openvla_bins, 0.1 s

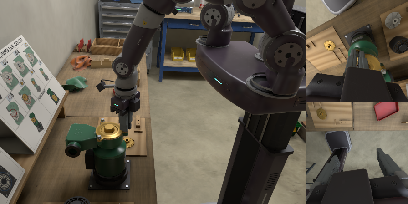R -1 -272 1143, -6 86 50, -23 -50 83, 94. L -93 82 867, -5 86 51, -52 41 -75, 9. Base. Camera 732, 6 -86 -50

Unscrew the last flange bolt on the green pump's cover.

128 128 128 128 128 128 255 128 128 128 128 128 128 64 128 128 128
